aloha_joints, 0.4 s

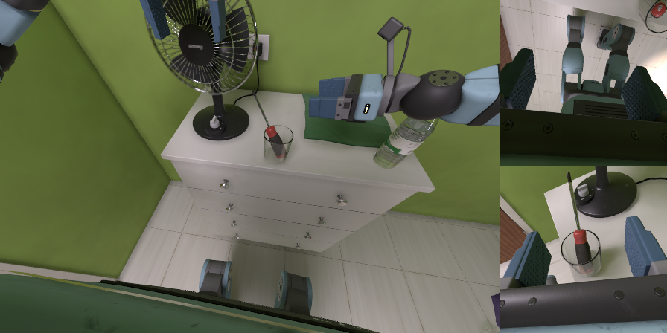R joints 113 52 -116 127 -13 1 112, 501 -84 202, 30 92 -25, 95 -32 -3, 80. L joints 99 36 -65 109 108 -115 79, 482 171 313, 0 0 -100, 0 -100 0, 94. Torso joints 279. Camera 142 12 392, 61 10 -79, 16 -99 0
[1.733, 0.634, -1.142, 1.906, 1.893, -2.011, 1.375, 1.00, 1.970, 0.906, -2.025, 2.217, -0.231, 0.016, 1.947, 0.85, 0.279]

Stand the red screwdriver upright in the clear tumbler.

done
